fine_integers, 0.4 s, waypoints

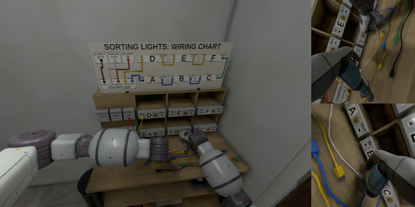R 777 -244 19, 30 -37 -88, 87 49 9, 13, tips 24 34 133, 26 82 135, 9 54 93. L 611 14 112, 20 43 -88, -91 42 0, 85, tips 21 14 152, 21 -129 153, 9 -54 93. Base. Head 0 29. Camera 156 0 695, 88 0 -48, 0 -100 0
77702,-24434,1877,13694,22946,-2306,1333,2423,3446,13344,2566,8227,13513,877,5410,9273,61141,1442,11189,-14522,22824,3605,8523,2126,1383,15181,2121,-12944,15274,862,-5415,9283,0,0,0,-12,5007

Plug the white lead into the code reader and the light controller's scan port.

77612,-24462,175,13548,22964,-2376,1367,2424,3413,13399,2542,8263,13497,870,5388,9255,61122,1431,11200,-14521,22825,3606,8506,2116,1393,15200,2125,-12985,15280,855,-5413,9226,-1,-2,2,-12,5011
